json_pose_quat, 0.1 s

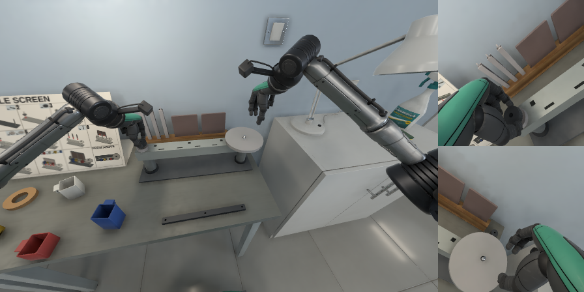R 595 -205 242, 0 0 -100, 100 -2 0, 42, tips 15 18 124, 24 76 125, 6 76 125, -10 40 66, -21 39 60. L 600 193 159, 0 0 -100, -100 2 0, 15, tips 16 -28 124, 14 -72 126, 7 -44 69, -10 -41 62, -22 -41 57. Base. Head -8 30. Camera 179 -13 493, 74 -12 -66, -14 -99 3
{"right": {"position": [0.595, -0.205, 0.242], "rotation": [0.001, -0.714, -0.700, 0.000], "gripper": 0.042, "thumb": [0.015, 0.018, 0.124], "index": [0.024, 0.076, 0.125], "middle": [0.006, 0.076, 0.125], "ring": [-0.010, 0.040, 0.066], "little": [-0.021, 0.039, 0.060]}, "left": {"position": [0.600, 0.193, 0.159], "rotation": [0.001, -0.699, 0.715, -0.001], "gripper": 0.015, "thumb": [0.016, -0.028, 0.124], "index": [0.014, -0.072, 0.126], "middle": [0.007, -0.044, 0.069], "ring": [-0.010, -0.041, 0.062], "little": [-0.022, -0.041, 0.057]}, "base": [0.000, 0.000, 0.000], "head": [-0.139, 0.524]}

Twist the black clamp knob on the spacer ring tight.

{"right": {"position": [0.594, -0.205, 0.242], "middle": [0.007, 0.076, 0.125]}, "left": {"position": [0.599, 0.193, 0.159], "gripper": 0.000, "thumb": [0.013, -0.038, 0.121], "index": [0.017, -0.059, 0.123], "middle": [0.007, -0.045, 0.069], "little": [-0.021, -0.041, 0.056]}}
